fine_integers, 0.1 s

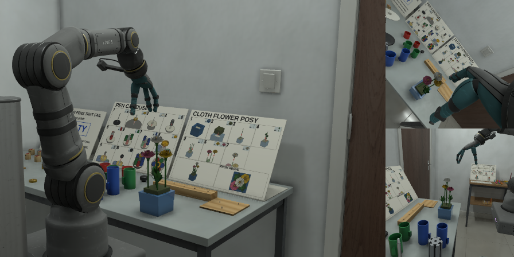R 382 110 334, 0 0 -100, 98 17 0, 81, tips 13 -10 103, 18 86 105, 3 89 105. Base. Camera -529 -756 491, 79 59 -16, 61 -80 2
38156,10963,33367,20177,24049,14,8060,1254,-1009,10329,1759,8578,10529,343,8910,10479,0,0,0

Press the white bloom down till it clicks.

done
